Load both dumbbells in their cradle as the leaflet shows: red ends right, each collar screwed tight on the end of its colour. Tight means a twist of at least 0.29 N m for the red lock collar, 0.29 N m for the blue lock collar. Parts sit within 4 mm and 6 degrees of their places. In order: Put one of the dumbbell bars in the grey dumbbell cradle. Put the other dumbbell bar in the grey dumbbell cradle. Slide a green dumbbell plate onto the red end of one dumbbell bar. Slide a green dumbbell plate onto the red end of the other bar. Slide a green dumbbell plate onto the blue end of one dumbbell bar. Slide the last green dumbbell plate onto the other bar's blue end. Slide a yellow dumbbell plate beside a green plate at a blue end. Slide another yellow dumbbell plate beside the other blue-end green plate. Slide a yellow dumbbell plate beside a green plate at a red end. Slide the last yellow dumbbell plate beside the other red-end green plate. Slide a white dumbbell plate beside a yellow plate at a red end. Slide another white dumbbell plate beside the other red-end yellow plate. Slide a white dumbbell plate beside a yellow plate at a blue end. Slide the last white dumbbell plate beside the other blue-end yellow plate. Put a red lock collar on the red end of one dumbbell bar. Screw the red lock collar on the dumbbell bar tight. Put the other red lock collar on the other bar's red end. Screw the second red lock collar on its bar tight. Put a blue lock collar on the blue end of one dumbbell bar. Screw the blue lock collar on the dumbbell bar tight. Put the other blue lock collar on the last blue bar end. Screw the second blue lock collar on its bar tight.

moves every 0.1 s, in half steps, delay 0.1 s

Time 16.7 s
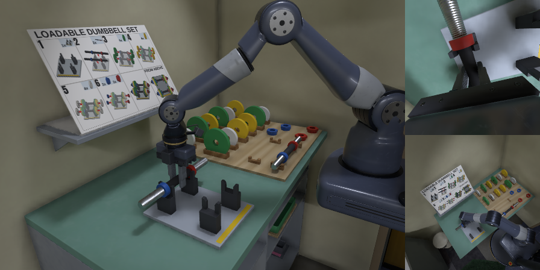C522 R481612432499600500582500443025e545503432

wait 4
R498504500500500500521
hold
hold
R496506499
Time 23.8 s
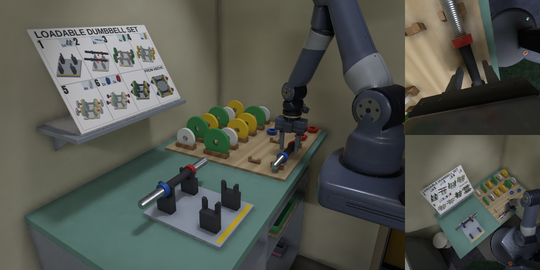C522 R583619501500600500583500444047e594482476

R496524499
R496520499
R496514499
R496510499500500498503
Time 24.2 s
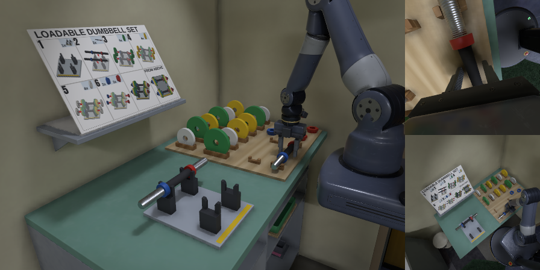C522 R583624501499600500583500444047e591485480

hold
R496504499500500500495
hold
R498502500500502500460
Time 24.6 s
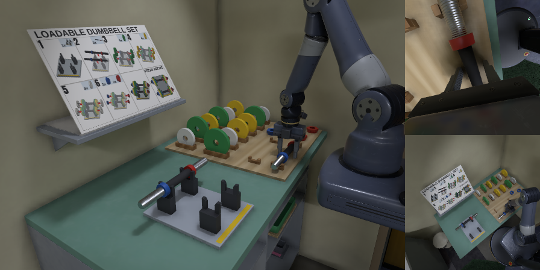C522 R583625501500600500583500444050e591486481

R498502500502502500460
R498502500500500500464
hold
hold
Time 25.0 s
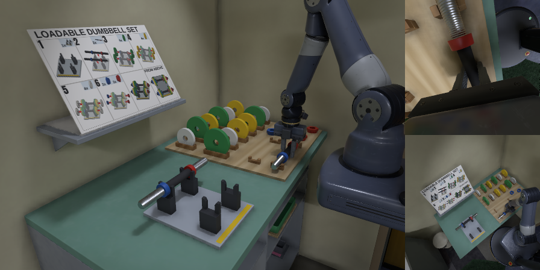C522 R583625501499600500583500444025e591486481

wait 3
R496500499
R496496499
R496488499
R496478499
R494464497
R493456495
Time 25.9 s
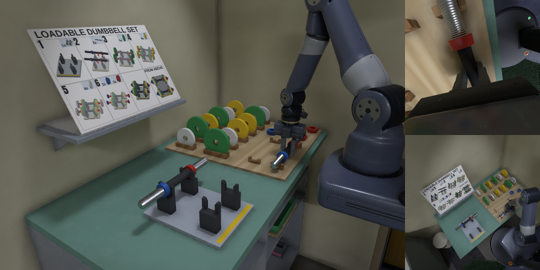C522 R583623501500600499583500444025e592485480

R491442493
R488436488
R481436481502500498500
R475442476
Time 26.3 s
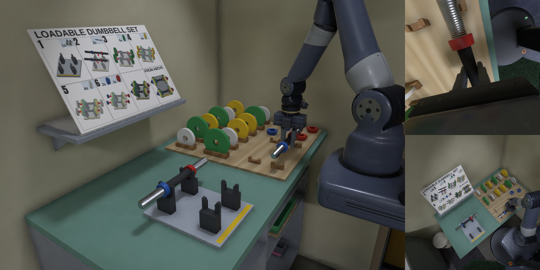C522 R581612499499600500583500444025e596477469

R467448465
R458458455
R450470442
R445480435
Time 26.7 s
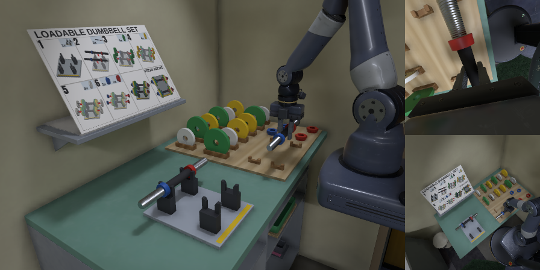C522 R576603493500600501583500444025e599472456

R442488429
R438494426
R437496424
R435494424
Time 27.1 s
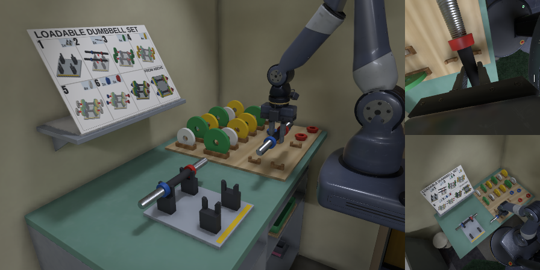C522 R564599477501600501583500444025e596471448

R435492424
R436492426498500502500
R437492424
R435492424
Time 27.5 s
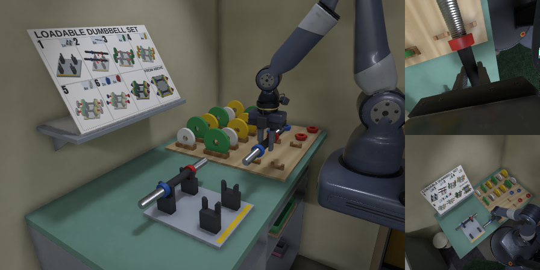C522 R550599460500600501583500444025e591471442

R434494425
R436494428
R438494428
R436494428
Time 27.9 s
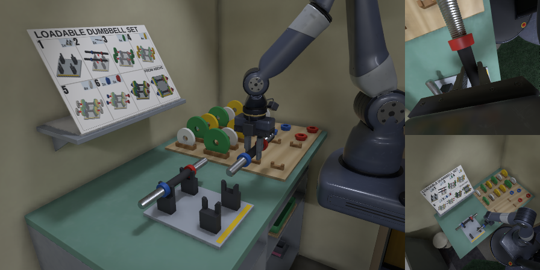C522 R539598446500600501582500443025e584473436

R438494428
R440494428
R440496428
R441498433
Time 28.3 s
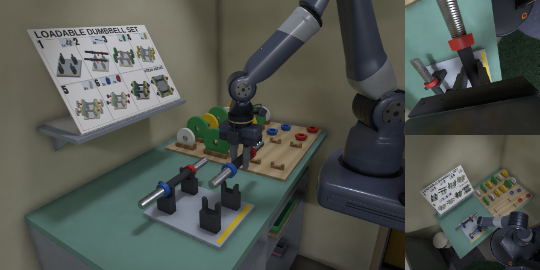C522 R526598428500600501582500443025e577476430

R446500441
R453504450
R465510462
R476514474
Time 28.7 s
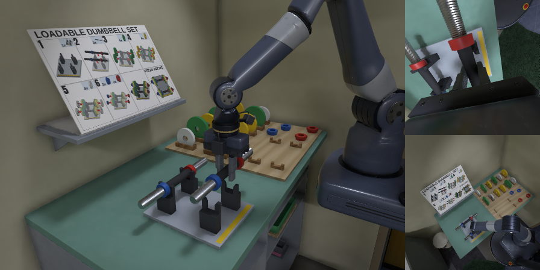C522 R515599415500600500583500443025e570481424

R484516485
R489514492
R494510497
R496504499
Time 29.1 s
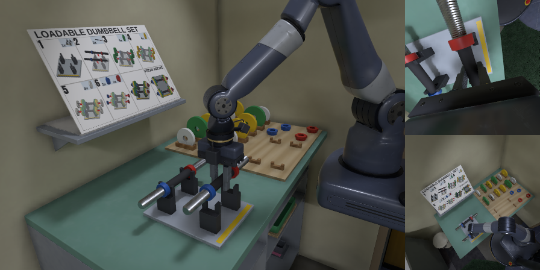C522 R512602412500600500583500444025e565484422

hold
R496496499
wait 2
R496496499
R496498499
R498500500
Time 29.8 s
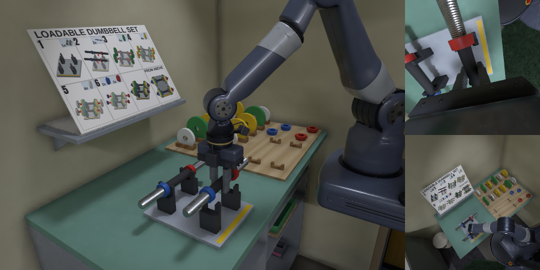C522 R512604411500600500583500444025e564485421

R498504500
R498506500
R498506500
R498504500500500502500
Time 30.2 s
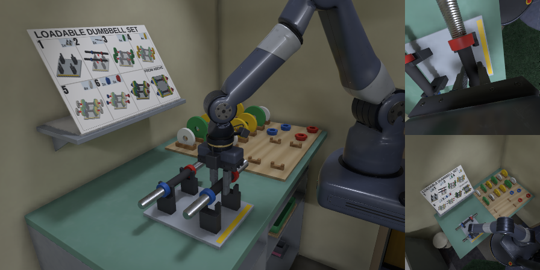C522 R512606412500600500583500444025e564485421

R498504500
R496506499
R496506499
R496506499
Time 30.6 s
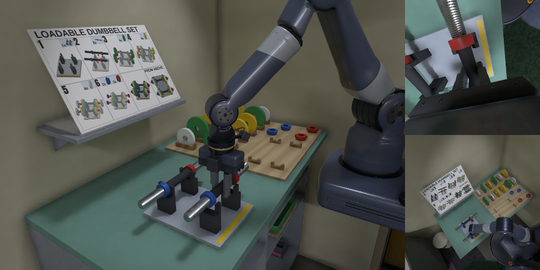C522 R512608412499600500583501444025e563486421

R498504500
R498506500
R498506500
R498506500
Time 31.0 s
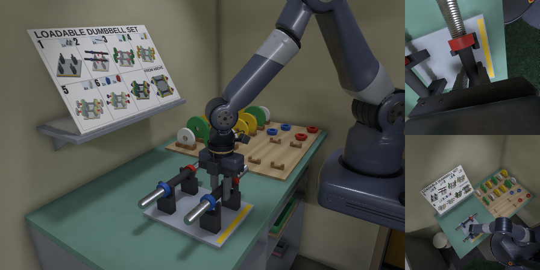C522 R512610412499600500583501444025e561487421

R496506499
R496506499
R496504499
R496502499
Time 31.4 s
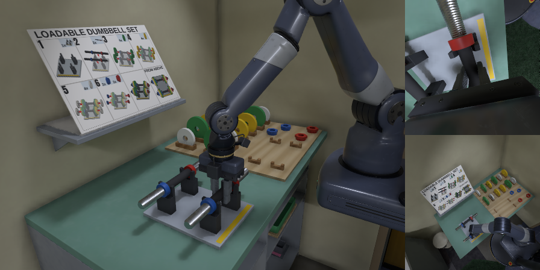C522 R512613412499600500583501444025e560488421

R496504499
hold
hold
R496496499
hold
hold
hold
R498496500
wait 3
R496504499500500500521
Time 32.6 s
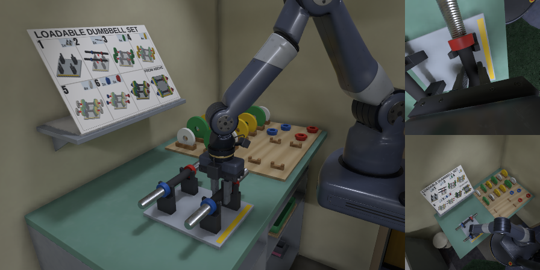C522 R512613412499600500583501444025e560488421

hold
hold
hold
hold
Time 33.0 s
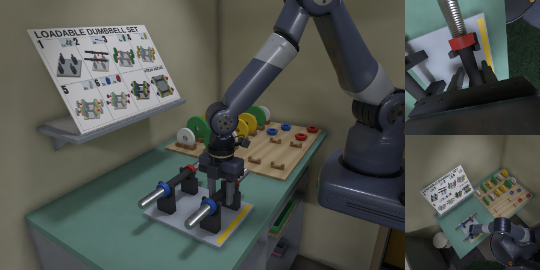C522 R512613412498600500583501444046e560488421

hold
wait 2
R498502500500500498500
R496500499501500496505
R494490499
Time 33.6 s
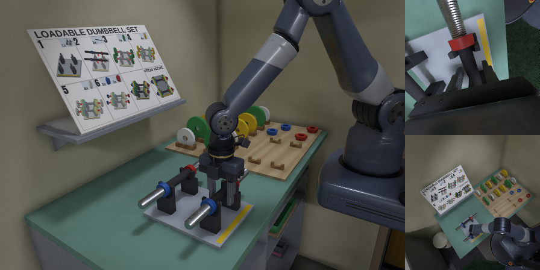C522 R512613412499600500583500444046e560489421

R496476499
R496464499
R496456501
R497456510500496500500
